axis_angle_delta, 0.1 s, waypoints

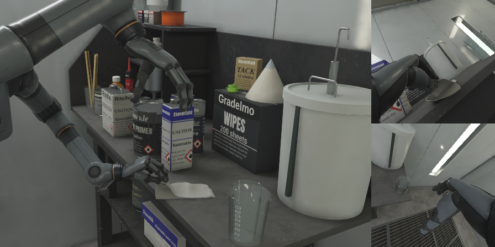R 595 38 401, 0 0 -100, 100 0 0, 96, tips 17 -13 122, 29 106 123, 6 107 125, -18 107 121. L 491 369 45, 83 24 -50, -48 -14 -87, 0, tips 16 -41 125, 24 -51 125, 6 -51 127, -14 -42 56. Camera 857 -715 598, -25 92 -30, 96 27 3

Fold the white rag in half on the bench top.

right position: 0.0 -0.1 0.0
left position: -0.3 -2.5 -1.4; rotation: 0.24 -0.65 0.72 7.7; thumb: 0.3 -2.5 -1.0; index: -0.1 1.1 -0.5; middle: 0.0 1.4 -0.8; ring: 0.0 -0.1 0.0
